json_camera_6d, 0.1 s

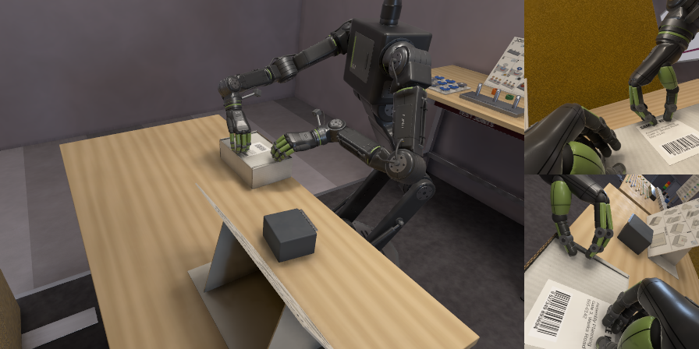R -70 -98 1334, -3 84 53, 37 51 -78, 12, tips 17 33 123, 21 60 124, 4 59 124, -12 62 122, -28 64 109. L 53 -75 1297, -67 56 48, 67 19 72, 15, tips 15 -33 124, 21 -62 125, 4 -62 126, -13 -63 122, -27 -65 109. Base. Camera 729, 3 -85 -53
{"right": {"position": [-0.070, -0.098, 1.334], "rotation": [0.927, -0.178, 0.329, 0.373, 0.505, -0.778], "gripper": 0.012, "thumb": [0.017, 0.033, 0.123], "index": [0.021, 0.060, 0.124], "middle": [0.004, 0.059, 0.124], "ring": [-0.012, 0.062, 0.122], "little": [-0.028, 0.064, 0.109]}, "left": {"position": [0.053, -0.075, 1.297], "rotation": [-0.314, -0.803, 0.506, 0.671, 0.190, 0.717], "gripper": 0.015, "thumb": [0.015, -0.033, 0.124], "index": [0.021, -0.062, 0.125], "middle": [0.004, -0.062, 0.126], "ring": [-0.013, -0.063, 0.122], "little": [-0.027, -0.065, 0.109]}, "base": [0.000, 0.000, 0.000]}

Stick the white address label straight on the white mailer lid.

{"right": {"position": [-0.073, -0.091, 1.338], "rotation": [0.928, -0.175, 0.330, 0.372, 0.504, -0.780], "gripper": 0.008, "thumb": [0.015, 0.036, 0.123], "index": [0.021, 0.060, 0.124], "middle": [0.004, 0.060, 0.124], "ring": [-0.012, 0.062, 0.122], "little": [-0.028, 0.064, 0.109]}, "left": {"position": [0.054, -0.067, 1.302], "rotation": [-0.318, -0.799, 0.510, 0.680, 0.183, 0.710], "gripper": 0.037, "thumb": [0.008, -0.010, 0.125], "index": [0.021, -0.062, 0.125], "middle": [0.004, -0.062, 0.126], "ring": [-0.013, -0.064, 0.122], "little": [-0.027, -0.065, 0.109]}, "base": [0.000, 0.000, 0.000]}
